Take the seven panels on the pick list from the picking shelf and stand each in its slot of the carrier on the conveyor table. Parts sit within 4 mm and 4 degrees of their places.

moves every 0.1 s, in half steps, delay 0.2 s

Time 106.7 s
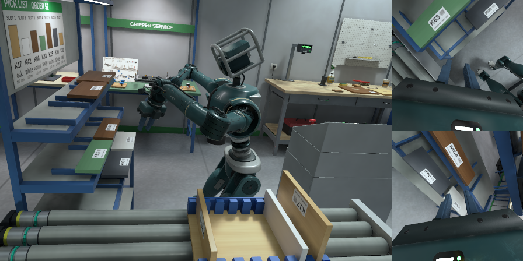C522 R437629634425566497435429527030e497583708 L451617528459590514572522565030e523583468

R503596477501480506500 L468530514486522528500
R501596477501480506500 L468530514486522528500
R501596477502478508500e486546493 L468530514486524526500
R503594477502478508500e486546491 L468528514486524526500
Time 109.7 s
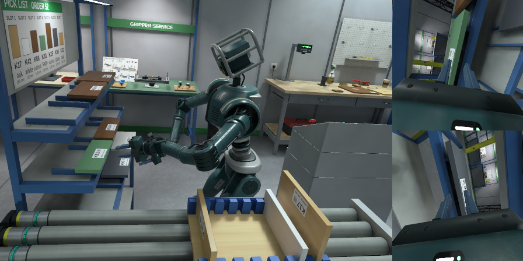C522 R429707618412525459474403496030e491639688 L421651537405524519525597503030e519619471

R472506496496500528500 L470508497496500528500
R468504495498500519500 L468504495497500521500
R462502495498500511500 L462500497499500513500
R454502495 L456500496
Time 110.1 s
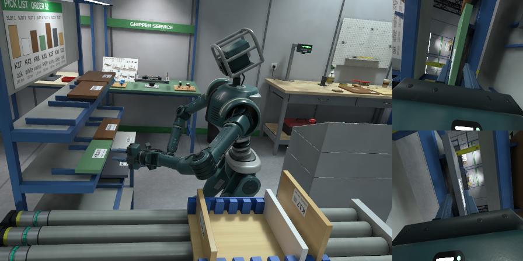C522 R423709617409503458496400500030e492647678 L415654536402504519504600500030e517627476

R452502495 L452500495
R452500495 L452500495
R458500496 L458500496
R468500495 L470500495
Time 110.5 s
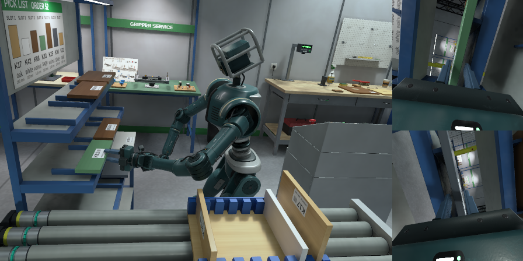C522 R414710616409500458500400500030e490648672 L406654535402500519500600500030e513629480

R483500498 L483498498
R494500499
R498500500
hold
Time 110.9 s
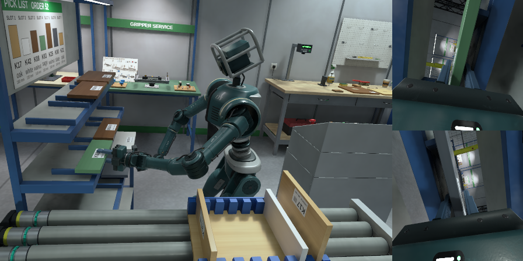C522 R408710615409500458499400500030e489648669 L400654535402500519500600500030e511630482

hold
R500500500500502500478 L500500500500500500478
hold
hold
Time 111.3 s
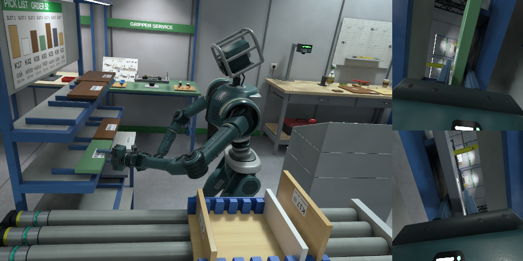C522 R408709616409501459499400500029e489648669 L400654535402500519500600500024e511630482

hold
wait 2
R504494501 L502496500
R508486500 L506490501
R517470502500500500500e491474533 L517474502e505478485
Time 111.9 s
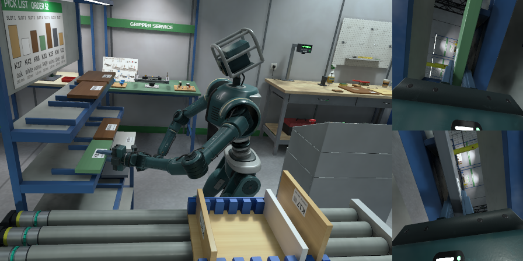C522 R408710615409501459499400500018e489648669 L400654535402500519500600499018e511630482

R528446504500500500500 L530454503500498500500
R539430507501504494500 L537444501501494494500
R545424510500510484500 L541446501502490481500
R545430510500514475500 L541454499504486472500
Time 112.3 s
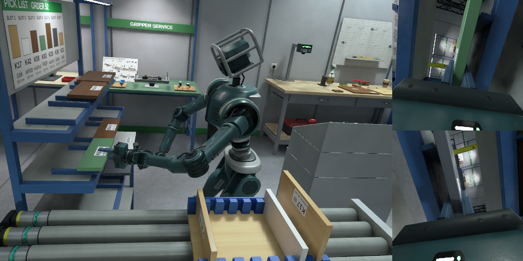C522 R413703616409504459496400499018e488641680 L404648535402502518502600500018e512624478

R539440509499516471500e504452551 L536468498505486470500
R532450507499516471500e498454535 L531478499507484470500
R529456508499516469500e496458526 L526482496507484470500
R527458510497516470500e497460523 L526482498509484469500
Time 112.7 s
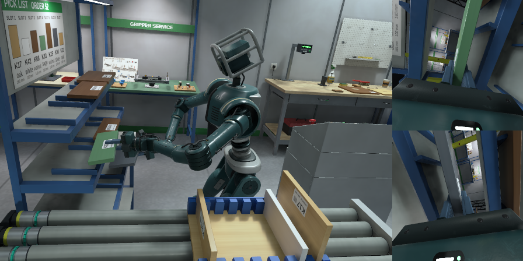C522 R422690618407523470476403501018e489631692 L412640535403521509521598505018e512613474

R527454510497518468500 L528480497510484471500
R527454510495518468500 L529480499510484471500
R529454508495516470500 L530480497512484471500e492466502
R527452512493516471500 L532480497514484470500e494466501
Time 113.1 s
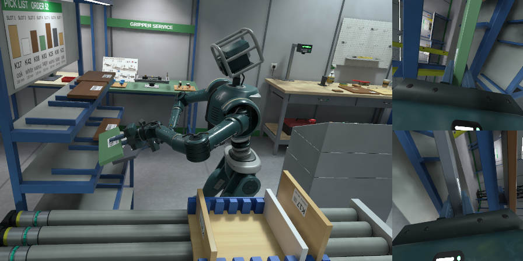C522 R428682620413545481453412506018e488622696 L418637534409542499541590515018e510606474

R529448512493516469500 L532480497512484473500e493468504
R527446512491518469500 L532478497514484472500e493472504
R527446510491518469500e501478506 L532478497514484472500e497474503
R526444512491518469500e501458512 L534476496516484474500e496476501
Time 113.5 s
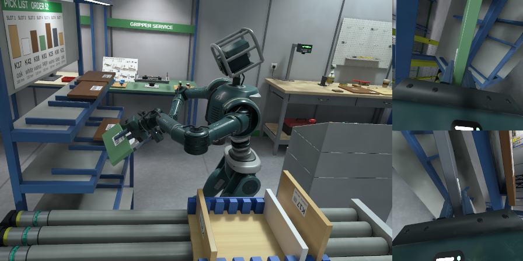C522 R435673622424564488435426517018e488614699 L424633534421561494557577529018e509599475

R526440512489518470500e503452514 L534476496516484474500
R524434513487518472500e505448511 L534474494516484474500
R526438512487518470500 L536476494518484473500
R522434513485518471500 L536474496519484475500
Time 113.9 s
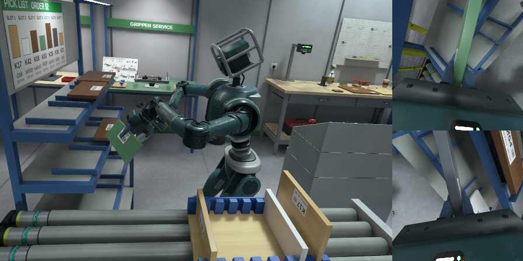C522 R440662625440579492423444531018e489605702 L431629533436576494567560544018e509594475

R520432516485518471500 L536472496519482475500
R518428516485518473500 L536470496519484477500
R516424515483518473500 L536466496521484477500
R512414516481518474500 L537466493523484476500
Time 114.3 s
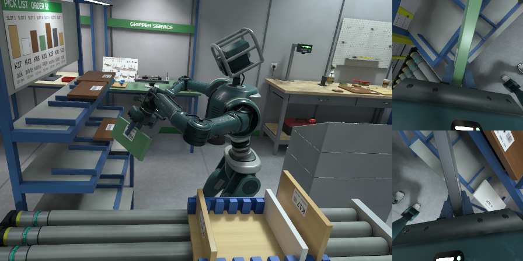C522 R445649628458590489418466546018e491598705 L439624532451587499570540559018e510592475

R511404520481518474500 L539462491523484476500
R507394523482516477500 L544454488522484478500
R504388526485514481500e512464505 L552442484522484480500
R498396525489510488500e509464502 L551438482519488483500
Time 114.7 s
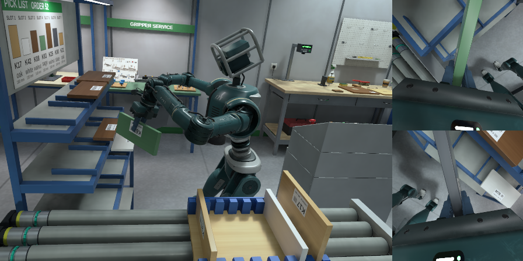C522 R448631632475595482420490559018e494593708 L447617530467594509567517572018e513590473

R493408522492506494500e503468497 L545440481514492489500
R492430518 L535452484507494494500
R495454512 L524466488
R497472507 L513480493
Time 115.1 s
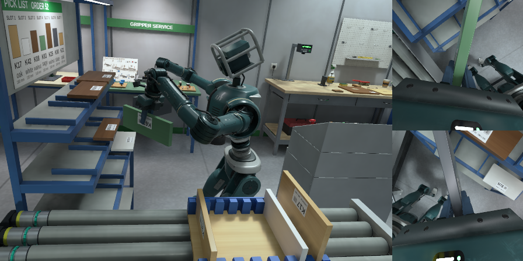C522 R448612636481595477423500563018e495586707 L456605527475595519562501578018e518587470

hold
hold
hold
B500500502
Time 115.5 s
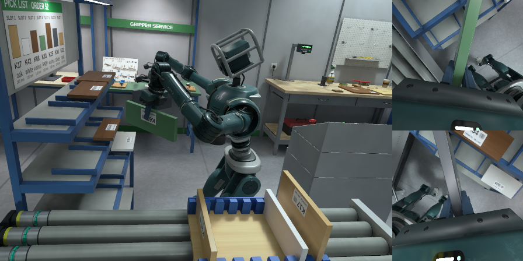C522 R447607638481595477423500564018e495585707 L459602526476595519562500579018e518586470

B501500506
B503500513
B505501520
B506501527
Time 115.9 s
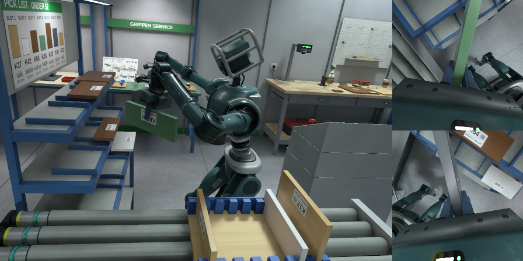C522 R446607636481595476422500562018e493585706 L459602524475595518560500580018e520586469

B508501534
B509501541
B511502547
B512502553
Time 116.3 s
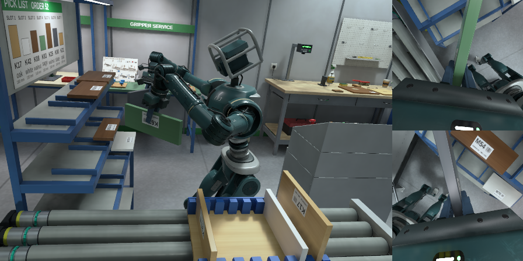C522 R439607624484595475416500555018e480585698 L463602514474595516552500585018e529586464

B513503558
B514503564
B515503568
B516503572
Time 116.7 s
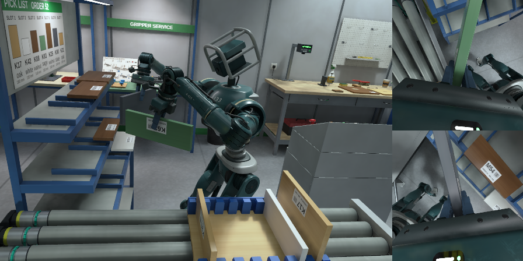C522 R431607601488595472408500540018e458585681 L473602496471595511538500593018e546586459

B517503576
B518503580
B518504583
B519504586
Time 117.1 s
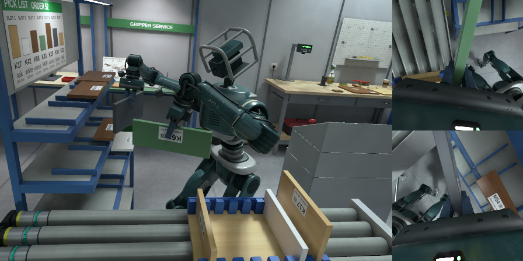C522 R426607569495595470402500519018e435585653 L489602477469595505517500599018e569586456

B519504586
B520504589
B520504589
B519504588
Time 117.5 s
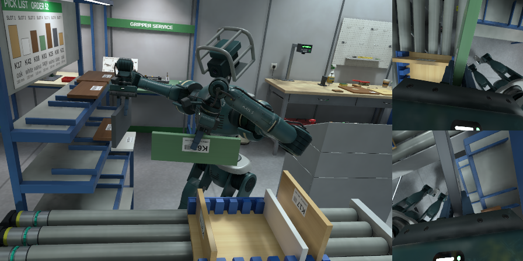C522 R429607533502595470400500494018e417585617 L513602459469595497491500600018e595586458

B519504587
B519504586
B519504584
B518504583
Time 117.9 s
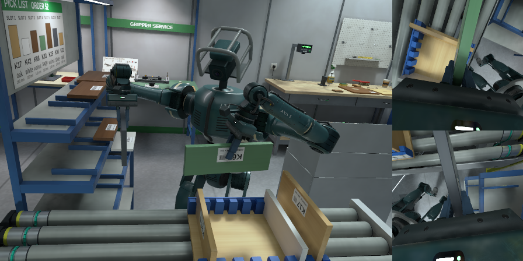C522 R441607498510595472405500469018e408585576 L541602447471595489467500594018e621586468

B517503579
B517503576
B516503572
B515503568
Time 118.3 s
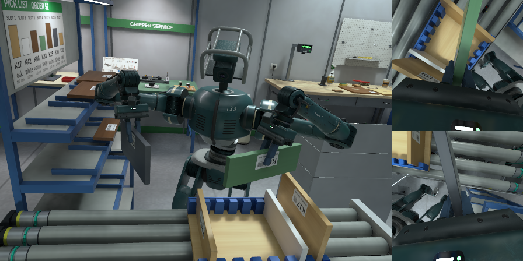C522 R459607469516595475415500448018e409585538 L569602444474595483446500584018e641586482

B514503564
B513502558
B512502552
B510501546
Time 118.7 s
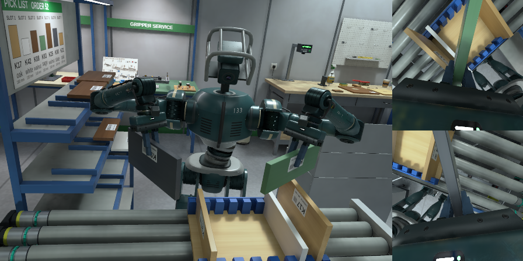C522 R479607450520595478426500433018e417585508 L591602445478595479431500572018e655586496

B509501540
B508501534
B506501527
B504501520
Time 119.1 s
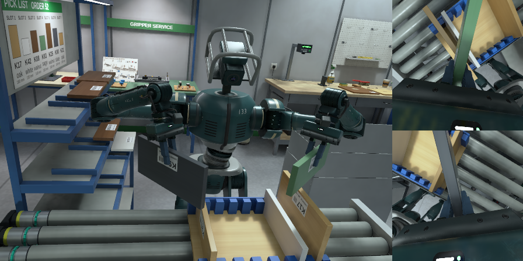C522 R493607440523595480434500424018e424585490 L605602448480595476423500564018e662586507

B503501512
B501500506
hold
hold
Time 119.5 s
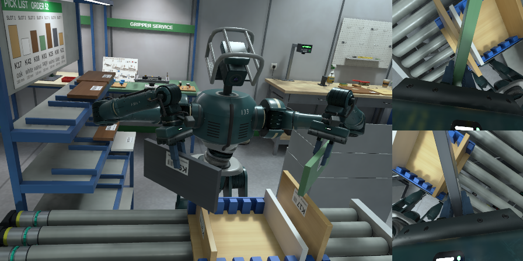C522 R498607436524595481438500422018e428585484 L610602450481595475420500560018e665586511

hold
hold
L493498497500496500500
L483498496500492500500
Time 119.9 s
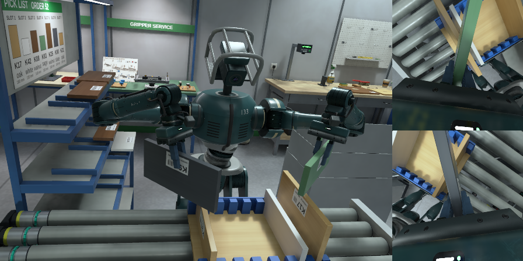C522 R498607437524595481438500422018e428585484 L609602450482595475420500560018e665586511

L467498489502486500500
L453500482504480499500
L436504474504472499500
L425508470504466499500
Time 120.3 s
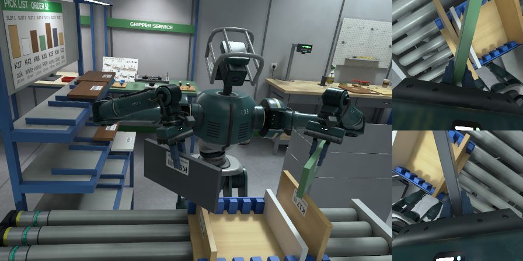C522 R498607437524595481438500422018e428585484 L603602448484596475415499552018e661585505

L418512468504464499500
L421518469504464499500
L421524469504464499500e434482448
L419532470506464499500
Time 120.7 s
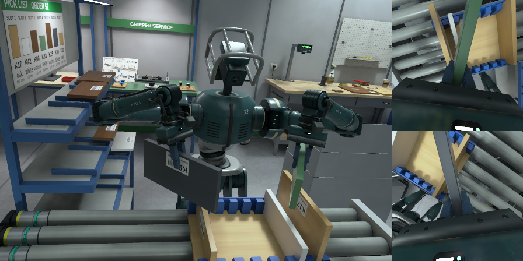C522 R498607437524595481438500422018e428585484 L587605441491597475404499529018e649581493

L418540468504464499500
L419550470504466499500
L428560472504468499500
L437568478504472499500
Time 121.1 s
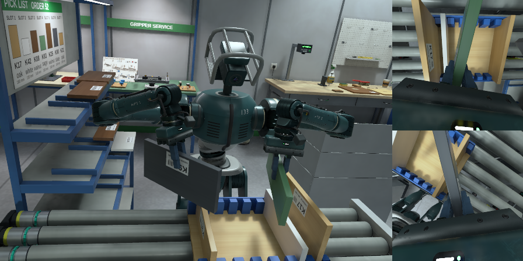C522 R498607437524595481438500422018e428585484 L570614434498598478400499503018e633580482

L456574486502480501500
L475566491500490502500
L493548496500496500500e495518495
L498528500
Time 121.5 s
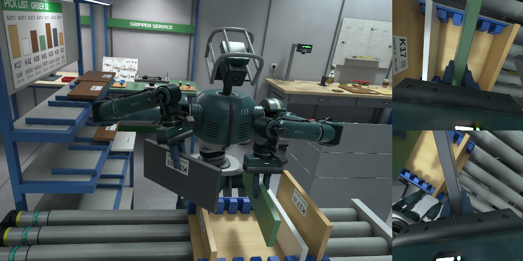C522 R498607437524595481438500422018e428585484 L560629430501598480401499488018e624587477

L499510502
L500502502
hold
hold
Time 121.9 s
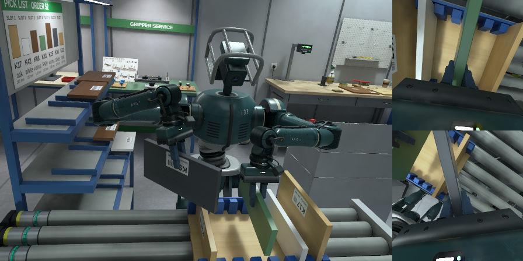C522 R498607437524595481438500422018e428586484 L560633430502598480401499487018e624588477

L500498502
hold
L500500502
L500510502
L502524501
L502532500
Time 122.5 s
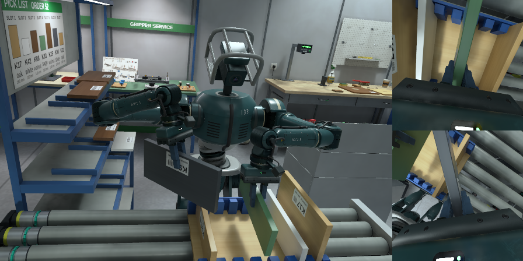C522 R498607437524595481438500422018e428586484 L560634430502598480401499487018e624588477

L500532498
L499524496498500500500
L501520496
L501516498496500501500
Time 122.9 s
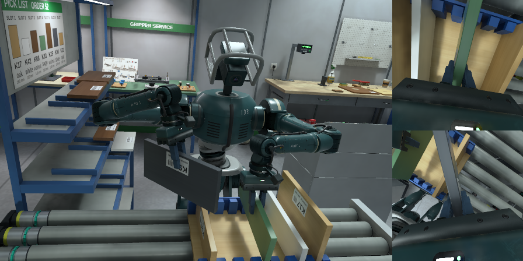C522 R498607437524595481438500422018e428586484 L560641429502598480401499487018e624592476

L500516502494500499500
L501520504492500500500
L501526504492500500500
L501530504494500499500
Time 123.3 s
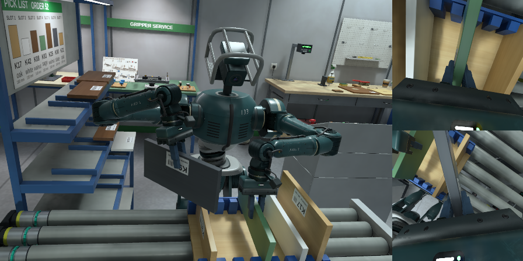C522 R498607437524595481438500422018e428586484 L560645429502597476401499487018e626594477

L499532504494500499500
L499530504494500499500e504508501
L499526504496500499500
L500518502
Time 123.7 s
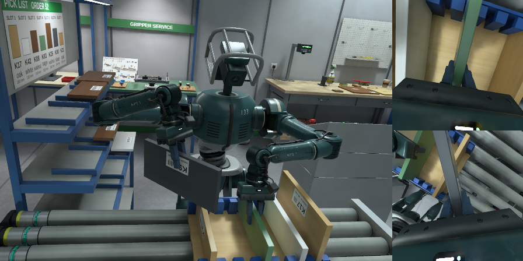C522 R498607437524595481438500422018e428585484 L560652430502596471401499487018e627597477

L499512502
hold
L500500502500500500500
L500500502
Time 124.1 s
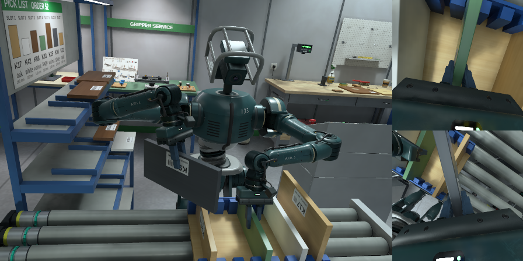C522 R498607437524595481438500422018e427585484 L560655430503595470401499487018e627598477

hold
hold
L500498500
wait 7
L500500502500500500512
hold
hold
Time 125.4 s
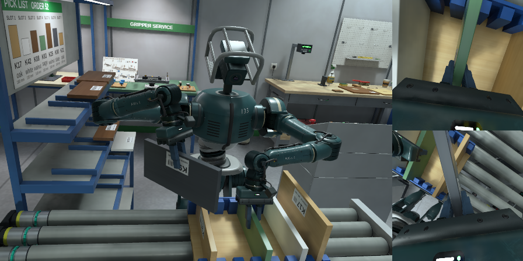C522 R498607437524595481438500422018e427585484 L560655430503595470401499487024e627598477

L500500500
L500498500
R506496499500504500500 L500492502
R514496497500510500500 L500478502
R527498494502516501500 L500456500
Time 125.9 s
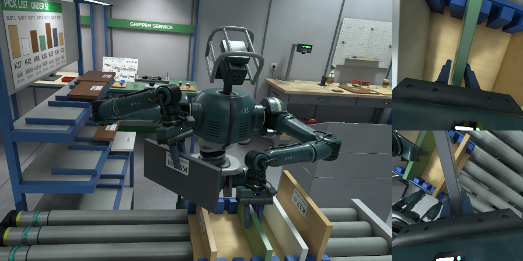C522 R498607437524595481437500422018e428585484 L560654430503595470401499487030e627598477

R538500489502524501500 L502436501
R552500486504532501500 L513416503497506495500
R558502484504536501500 L528410506495512489500
R562506483505536503500 L543420508494520483500e525450517
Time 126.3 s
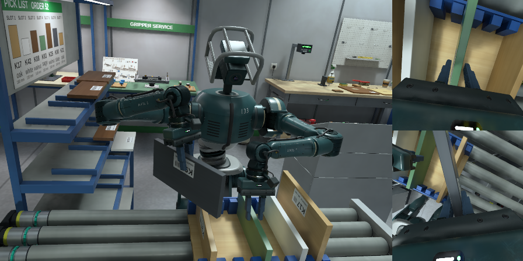C522 R506608434519596480425501434018e434583478 L561642430504595469401500489030e628592477

R562510483503538503500 L554436510493524479500e534454523
R564514483503538503500 L560450512493528477500e537460526
R562518483504538501500 L560456512493528477500
R562524483504538501500 L560460512493528477500
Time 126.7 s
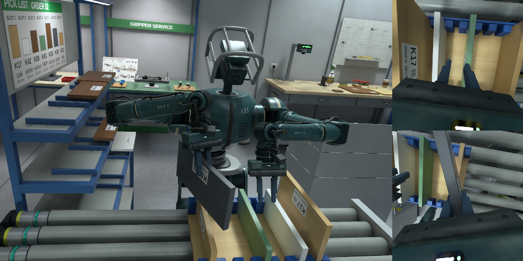C522 R518610430511597478410501457018e446579470 L571627432511592463401514505030e634583482

R560530484504536501500 L560460511493528477500
R553538488505532503500 L560460511492528475500
R539542491502524501500e543504484 L560460511492528475500
R522538497500514500500 L558460511493528477500
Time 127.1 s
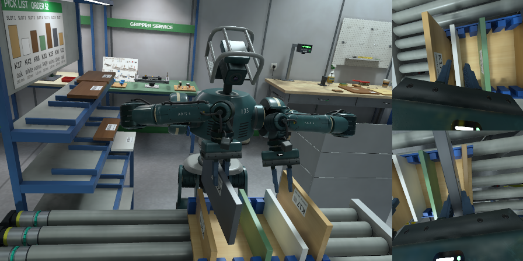C522 R531617427504598480402501483018e460579464 L584619435518587455408531523030e643578488

R508526500 L556458511491528478500
L558456511491528478500
R500500500 L558456511493526477500
L558452511493526477500
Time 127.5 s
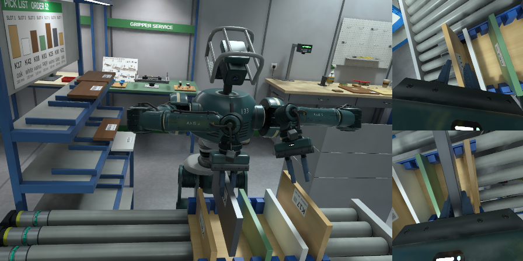C522 R534624426503598480401501489018e463581462 L596610437522581445421547538030e652576497

L556448511493528477500e538488555
L556436509493528477500
L550428511493524479500
L537426508494518485500
